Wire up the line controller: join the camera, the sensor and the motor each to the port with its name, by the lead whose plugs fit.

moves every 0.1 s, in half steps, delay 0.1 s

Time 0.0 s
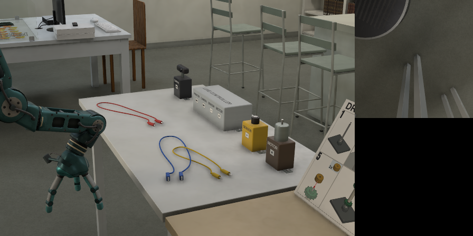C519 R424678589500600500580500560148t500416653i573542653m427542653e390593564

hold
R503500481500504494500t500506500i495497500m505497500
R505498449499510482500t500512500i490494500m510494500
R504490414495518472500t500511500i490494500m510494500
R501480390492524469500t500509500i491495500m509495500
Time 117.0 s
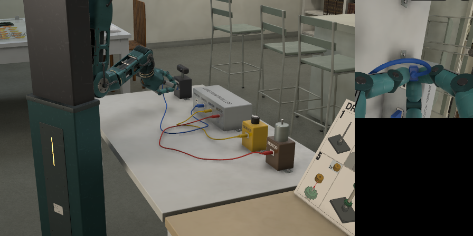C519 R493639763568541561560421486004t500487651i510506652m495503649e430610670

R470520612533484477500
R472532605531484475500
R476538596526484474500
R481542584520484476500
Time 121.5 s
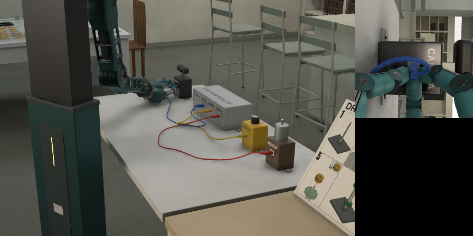C519 R493652802570502572537413466002t500487652i510506652m497501647e442610697

R498496507
R499496504t500524485m520489483
R501496504499500504500t500518489i477487483m513492489
R503494503496500509500t500506496i491495494m500500499
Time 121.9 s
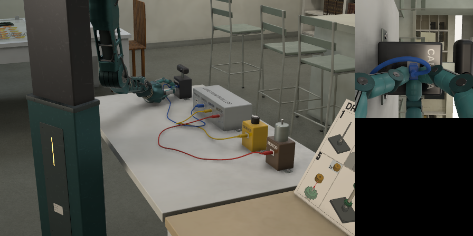C519 R493652802570502571537413466002t500487652i510506652m497502648e442610697

R505492497495500514500t500498500i503502500m490506504
R507490486495500514500t500497500i504502500m488507505
R505486474497500511500t500498500i504502500m488507505
R503478466494500508500t500498500i504503500
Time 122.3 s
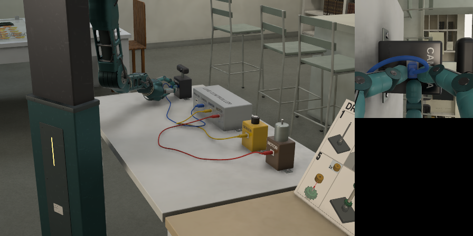C519 R494651800570511571545416469014t500482653i513507652m488507651e441611693

R494458469484500500500t500498500
R481438476471500491500t500497500i503502501m498501500
R474420482458500482500t500497500i503502501m497501500
R473412484453500480500
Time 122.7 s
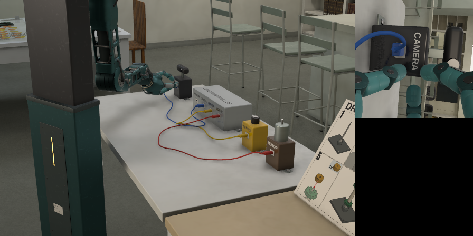C519 R491642794570520569543412482022t500480653i516509652m484510653e439611689

R462422481469502486500t500494500i507504500m493504500
R450436474t500498500i502501500m498501500
R443444472498502499500t500494500i506503500m494503500
R446446475t500490500i509505500m491505500
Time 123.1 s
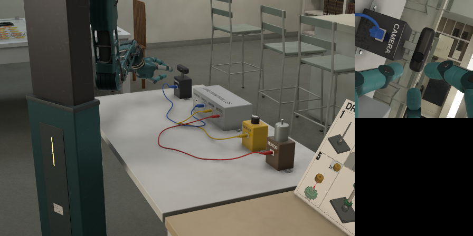C519 R483627789571527565536407499032t500476653i521512653m479512653e438611689

R465466487t500485500i513508500m487508500
Rt500488500
Ri507504500
hold
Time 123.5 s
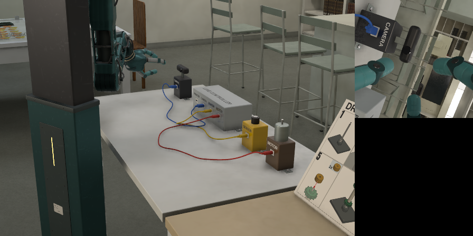C519 R477621787572527564536407499060t500461653i533519653m467519653e438611688

hold
hold
R498498501
hold
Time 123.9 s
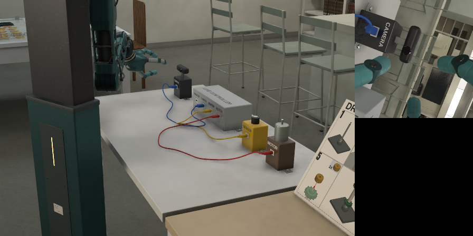C519 R477621787572527564536407499063t500460653i535520653m466520653e438611688

hold
hold
B499500500
B491500500
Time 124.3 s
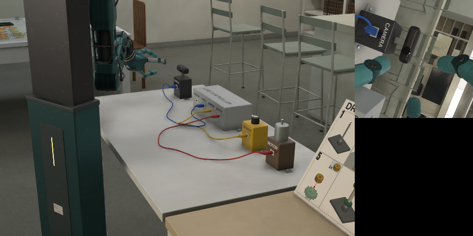C519 R477621787572527564536407499063t500460653i535520653m466520653e438611688

B476500500
B460500500
B449500500
B446500500
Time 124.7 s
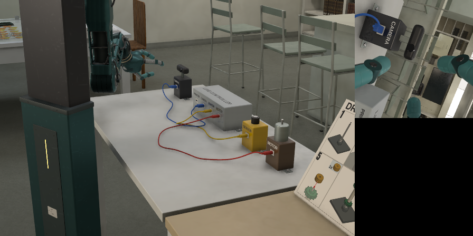C519 R471622779572527564536407499063t500460653i535520653m466520653e429611677

B451500500
B463500500
B479500500
hold
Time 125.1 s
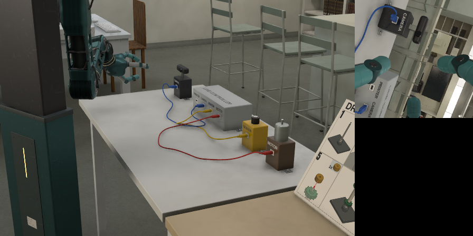C519 R458620762572526564535406498063t500460653i535520653m466520653e419611664

hold
hold
hold
hold
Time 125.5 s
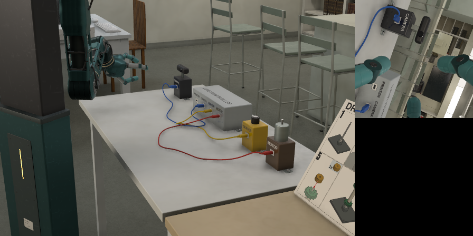C519 R459621763572527564536407499063t500460653i535520653m466520653e419611664

hold
hold
hold
hold
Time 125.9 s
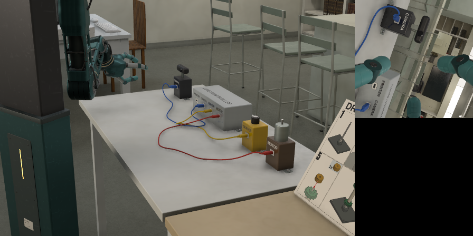C519 R458621763572527564536407499063t500460653i535520653m466520653e419611664

hold
hold
hold
hold
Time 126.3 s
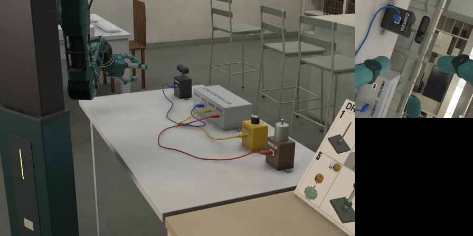C519 R458621763572527564536407499063t500460653i535520653m466520653e419611664

hold
hold
hold
hold
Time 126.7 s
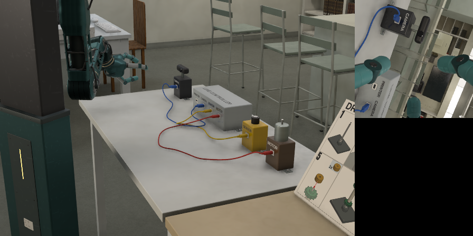C519 R459621763572527564536407499063t500460653i535520653m466520653e419611664

done
